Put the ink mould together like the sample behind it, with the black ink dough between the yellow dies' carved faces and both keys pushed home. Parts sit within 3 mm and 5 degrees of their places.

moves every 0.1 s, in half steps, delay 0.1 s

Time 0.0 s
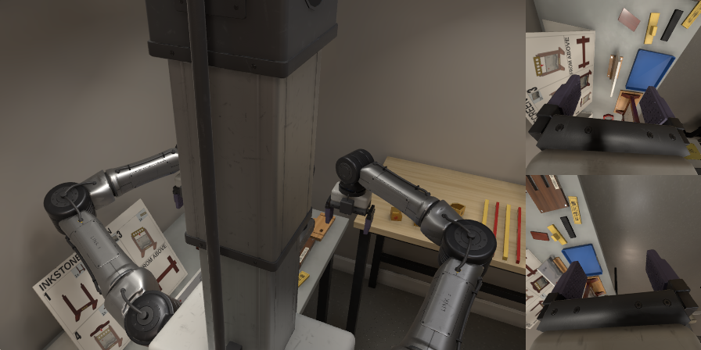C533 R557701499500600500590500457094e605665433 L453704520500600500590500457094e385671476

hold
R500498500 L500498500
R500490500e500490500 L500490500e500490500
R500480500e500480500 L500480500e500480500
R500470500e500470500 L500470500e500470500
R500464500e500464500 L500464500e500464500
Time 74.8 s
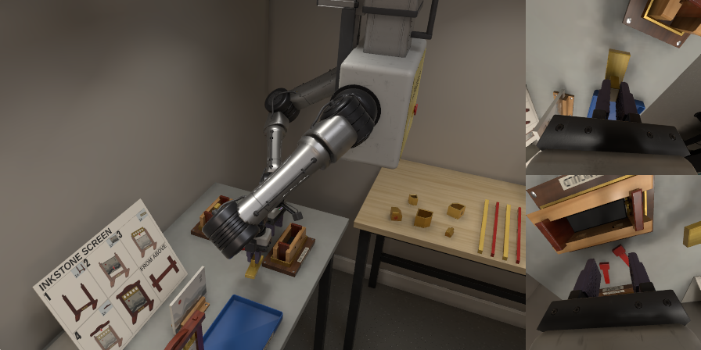C533 R507758566500600500450500414046e517675637 L495754528500600500596500471013e483670455

R452554591500514500500 L572446584500510500500
R464560571500510500500 L575462589500510500500
R476558548500506500500 L578474590500512500500
R487548525 L574488585500512500500e496550609
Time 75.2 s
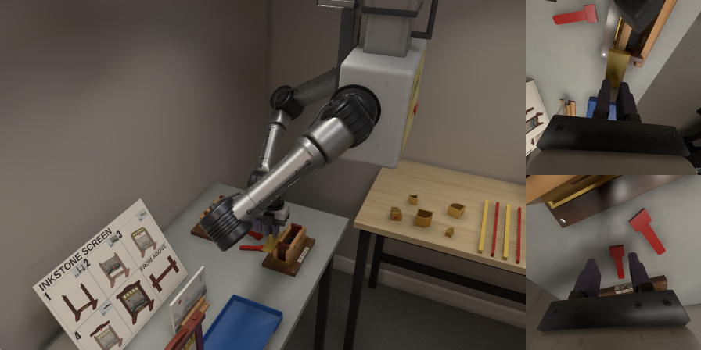C533 R498769583500600500443500418046e522677647 L510744545500600500593500464013e479677469

R495532510500502500500 L567500577500510500500e503544600
L548514558e510536575
R499504498 L533522536499504498500
R499500498 L516522516
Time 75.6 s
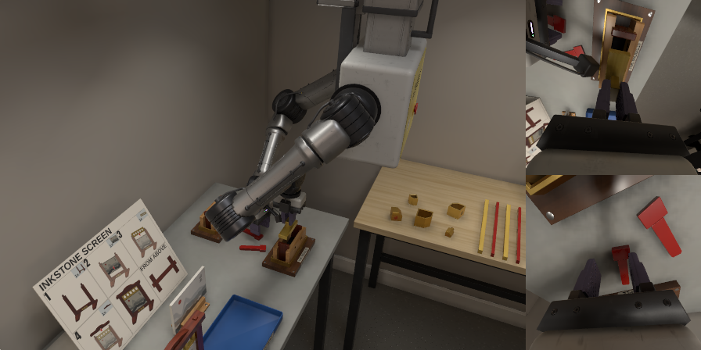C533 R497775586500600500442500419046e524680646 L522744559500600500591500458013e479686489

L504518505
L500510500
hold
hold
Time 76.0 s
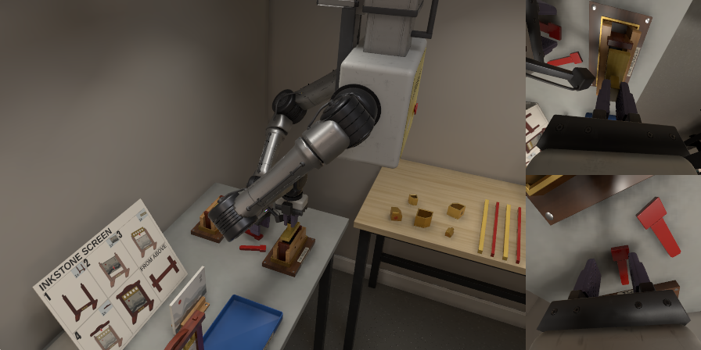C533 R497775586500600500442500419046e524680646 L523748560500600500590499457013e481689492

L500500500
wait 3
L500504500501500502500
L500508500
L500512500
L500510500
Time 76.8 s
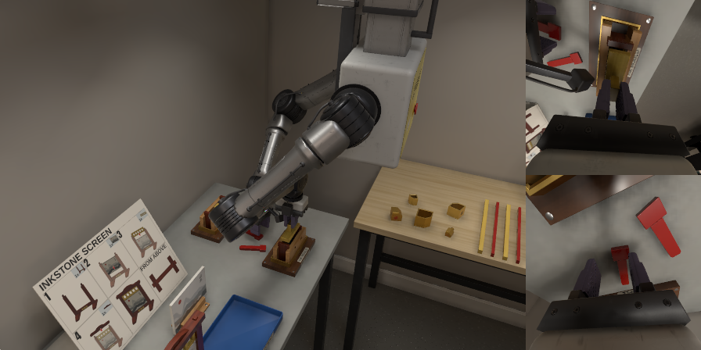C533 R497775586500600500442500419046e524680646 L523749560500600500590500457013e481689492

L500510500
L500508500
hold
hold
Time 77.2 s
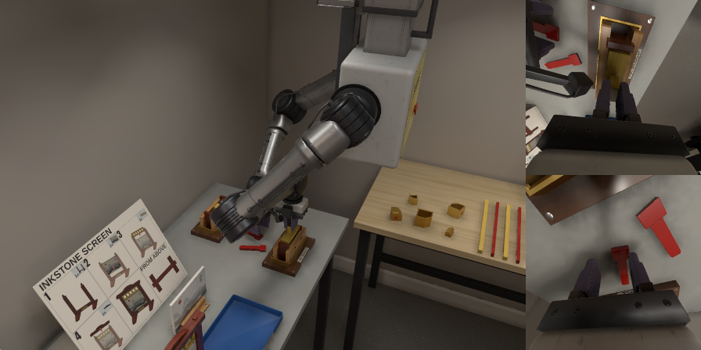C533 R497775586500600500442500419046e524680646 L523751560500600500590500457013e482690491

L498500501
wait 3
L500510500
L502520499502502499500
L502530499
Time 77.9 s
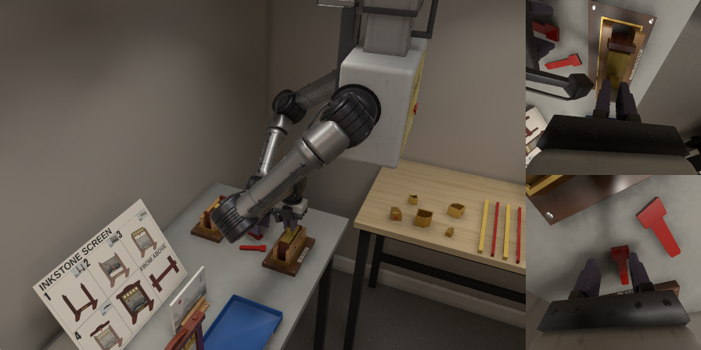C533 R497775585500600500442500419046e524680646 L523752560500600500590500457013e482690491

L502534499
L500536500
L500534500
L500524500
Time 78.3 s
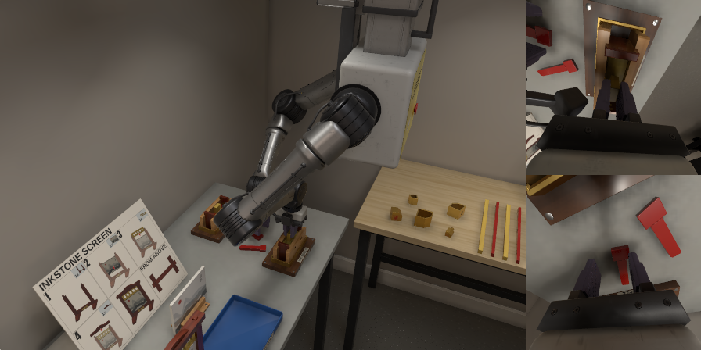C533 R497775586500600500442500419046e524680646 L523759560500600501590500457013e484692491

L500514500
hold
hold
hold
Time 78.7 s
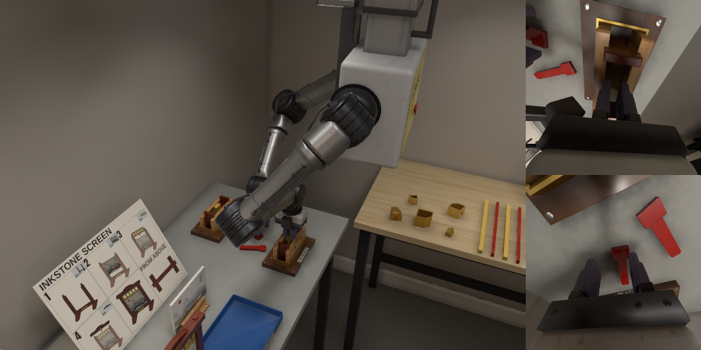C533 R497775585500600500442500419046e524680646 L523762560500600500590500457013e485693491

hold
hold
hold
hold
L500502500500500500512
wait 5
R502500493 L502494499
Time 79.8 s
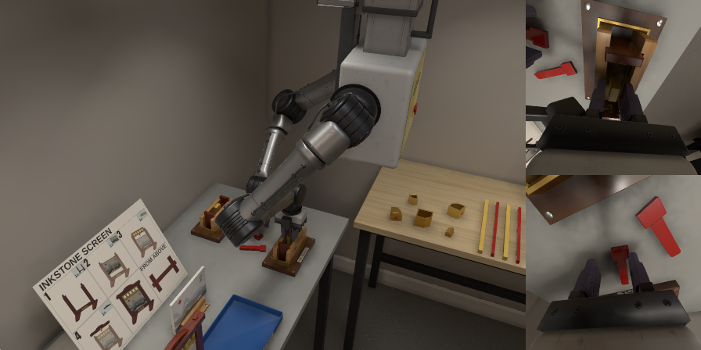C533 R497775586500600500442500419046e524680646 L523762561500600500590500457025e485693492

R506498481 L502480499
R506500475 L495466491500496500515
R505506477 L488456477500490500500
R503508484 L476456453500480500500
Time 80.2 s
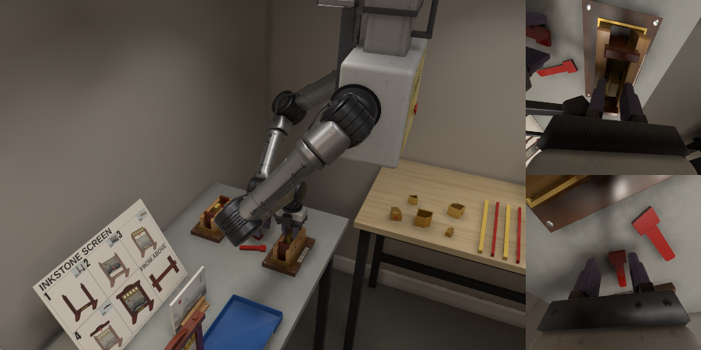C533 R498775583500600500442500419046e523680644 L523758560500600500590500457025e484692491

L466458427500468500500e490460413
L456464405500458500500e497450389
L449470397500454500500
L454480404500456500500
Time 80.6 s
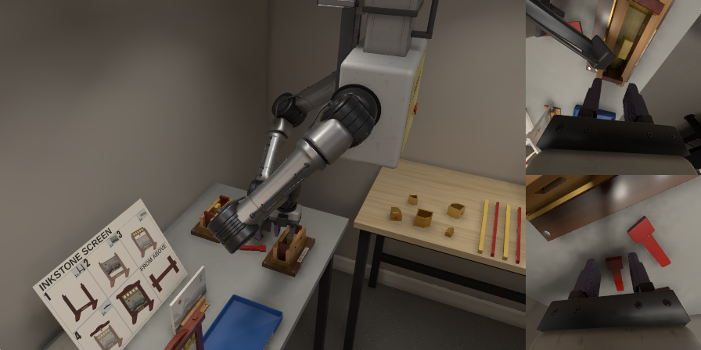C533 R499776580500600500442500419046e524682642 L516749546500600501597500477040e483684474

L462490418498462501500
L472500440498472501500
L484508463500484500500
L492510482500492500500
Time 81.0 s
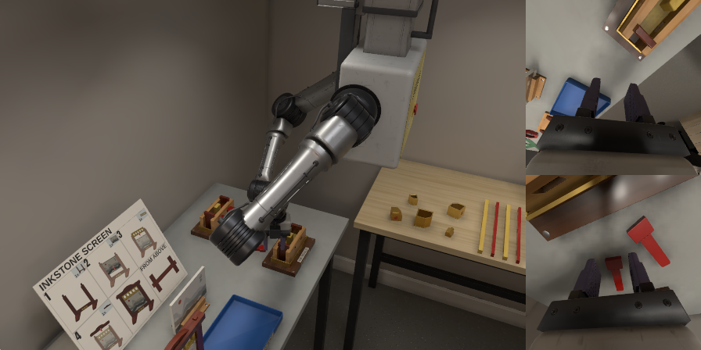C533 R498776580500600499442500419046e523682642 L508746529500600500600500505040e487675454

L498506492
hold
L500500500
hold
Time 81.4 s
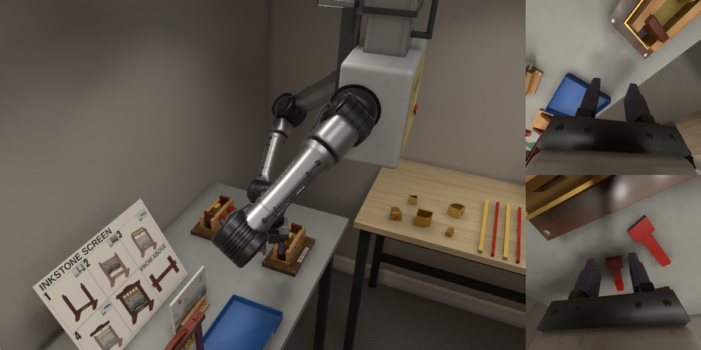C533 R498776581500600500442500419046e523682642 L507748526500600500600500508040e488674452

hold
R500512500501500502500
R500524500
R502528499e503510484
R502524499500500500460
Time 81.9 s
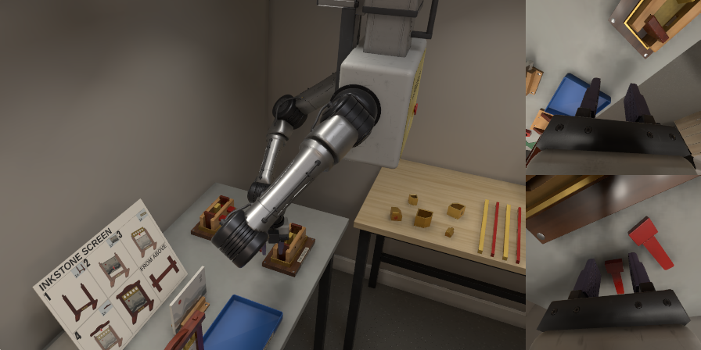C533 R498779581499600500442500419046e524683641 L507748526500600500600500508040e488674452

R498514501500500500460
R500506500500500500460
R500500500500500500460
R500500500500500500465
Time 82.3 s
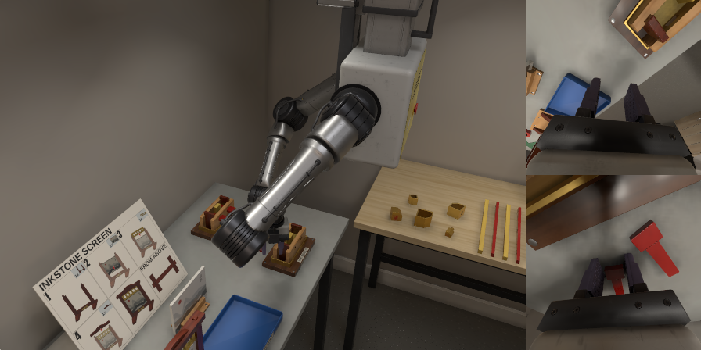C533 R498781581500600500442500419031e524684639 L507748526500600500600500508040e488673452

hold
R500496500 L498500501500502500506
R500484500 L495502504500510500500
R504464499 L492504509500524500500
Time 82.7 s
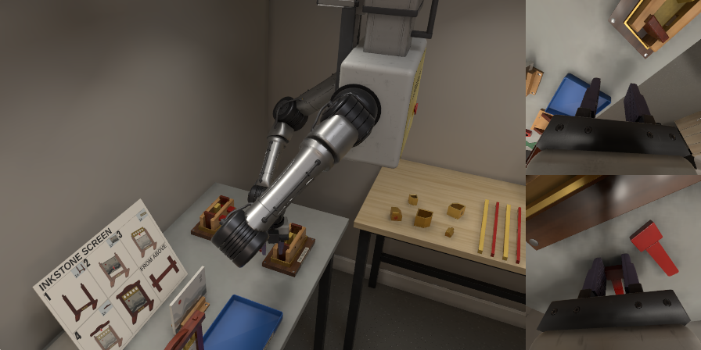C533 R499781581500600500442500419027e524684639 L507748526500600500600500507040e488673452

R516434492500498500500 L485508518500548500500
R535412484 L476512525500568500500
R560408472502496499500 L471516528500584500500e459488543
R584418460502492499500 L470518531500592500500
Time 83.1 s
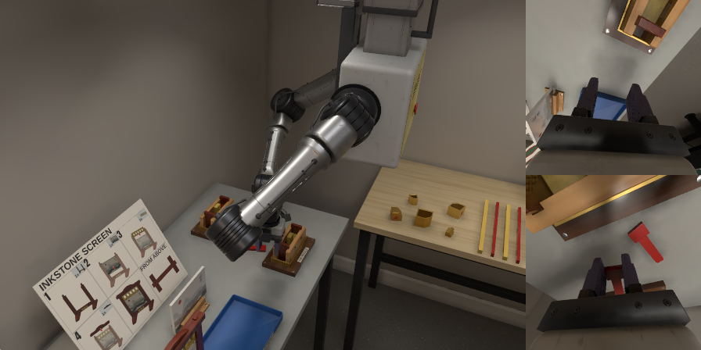C533 R503766578499600500442499418027e522678645 L503750530499600500595501469046e484673456

R603436449499490498500e491492492 L468518531500596500500
R613454446499490498500 L469518533499596498500
R619472444499490498500 L467520534500594500500
R620486442500490500500 L468524531500590500500
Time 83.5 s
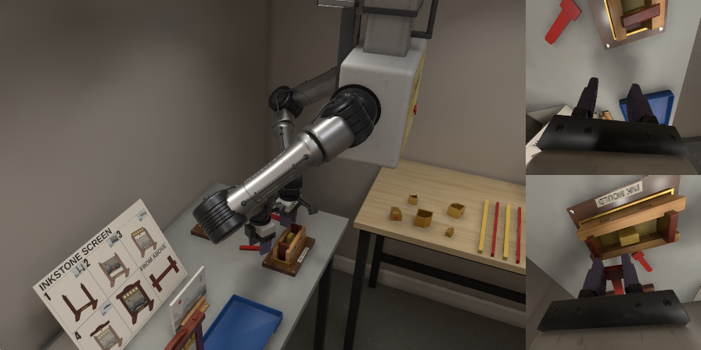C533 R525754568499600500448500414027e521676645 L497754537500600500554500416046e476670467

R620500442500490500500 L473524528500580500500
R616514443500490500500 L478522522500566500500
R603536449501492497500 L485520513500546500500
R586554459501492497500 L492518507500526500500
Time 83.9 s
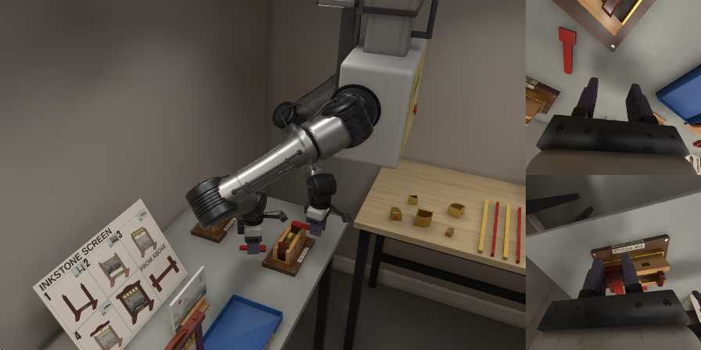C533 R549755556499600500454500411027e524686633 L491759543500600500503500400046e470667477

R551560475500494500500e543550471 L497510503500510500500
R518554492e543542496
R495534504e527522510 L499500503500500500500e497496505
R485512507
